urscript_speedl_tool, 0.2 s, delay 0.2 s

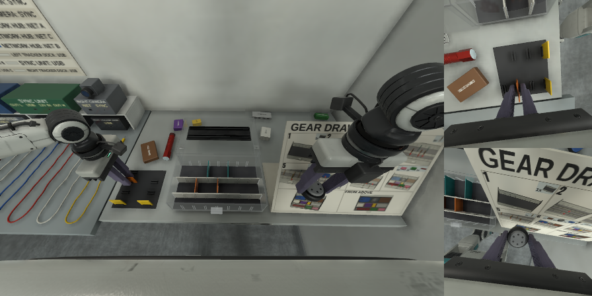R 234 360 154, 0 100 0, 100 0 0, 56. L -338 486 239, 0 100 0, -1 0 -100, 17. Base. Head 0 52. Camera 516, 0 79 62, 100 0 0

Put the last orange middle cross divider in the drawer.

speedl(in_tool([0.000, 0.000, 0.000, 0.00, 0.00, 0.00]), a=5) # right
rq_move(157) # right
speedl(in_tool([-0.001, 0.000, -0.018, 0.00, 0.00, 0.00]), a=5) # left
rq_move(255) # left
set_base([0.000, 0.000, 0.00])
set_head([0.00, 0.00])
